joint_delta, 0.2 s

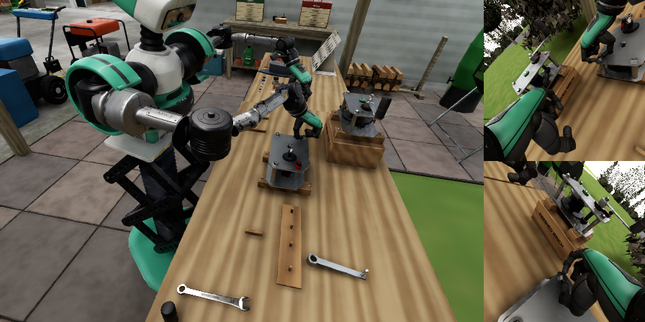R joints 92 5 -88 81 59 -64 47, 521 164 963, 0 0 -100, 82 57 0, 5, tips 13 33 107, 23 62 108, 6 44 76, -10 41 68, -21 40 61. L joints 77 97 -65 118 94 -57 1, 445 375 1023, 0 0 -100, -94 34 0, 21, tips 17 -22 107, 17 -72 108, 6 -44 74, -10 -40 66, -22 -39 59. Torso joints 256. Base. Camera 547 -632 1447, -24 74 -62, 94 35 5

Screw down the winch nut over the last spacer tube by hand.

R499500499499499500501495t505503497i496494497m500500499r500500499l500500500 L500500500500500500500499t500500500i500501500m500500500r500500500l500500499 B500500500
